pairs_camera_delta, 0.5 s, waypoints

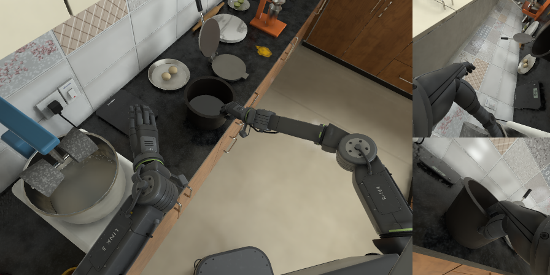R 78 -86 996, -33 25 91, -63 -78 -1, 0, tips 11 40 102, 19 50 104, 4 49 105, -11 50 102, -23 73 92. L -167 -4 616, -50 -9 86, -9 99 5, 81, tips 12 31 89, 17 -110 90, 3 -110 91, -10 -111 88, -26 -105 70. Camera 906, 11 -48 -87

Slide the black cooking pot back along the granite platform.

R: position x=+0 y=-1 z=-1 rotation rx=+0.4 ry=+0.1 rz=+0.5 thumb thumb_x=+4 thumb_y=+30 thumb_z=-21 index index_x=-2 index_y=-14 index_z=-6 middle middle_x=+0 middle_y=-13 middle_z=-7 ring ring_x=+1 ring_y=-11 ring_z=-5 little little_x=+1 little_y=+0 little_z=+0 | L: position x=-1 y=+0 z=+0 thumb thumb_x=+0 thumb_y=+0 thumb_z=+0 index index_x=+0 index_y=+0 index_z=+0 middle middle_x=+0 middle_y=+1 middle_z=+0 ring ring_x=-1 ring_y=+1 ring_z=+1 little little_x=+0 little_y=+0 little_z=+0
